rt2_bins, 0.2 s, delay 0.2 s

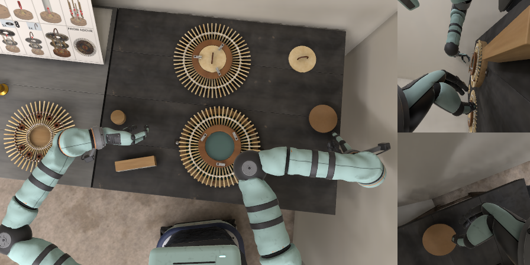R 506 -447 61, 83 12 -54, -54 -7 -84, 26, tips 13 20 104, 18 59 106, 3 59 106. L 602 129 73, 44 -54 -72, 36 84 -41, 27, tips 13 -19 105, 18 -58 105, 4 -59 105. Base. Camera 430 -30 1137, 13 -1 -99, -11 -99 0

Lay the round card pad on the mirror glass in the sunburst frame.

0 140 130 125 128 128 128 169 128 128 128 128 128 128 128 128 128 128 128 128 128 128 128 169 128 128 128 128 128 128 128 128 128 128 128 128
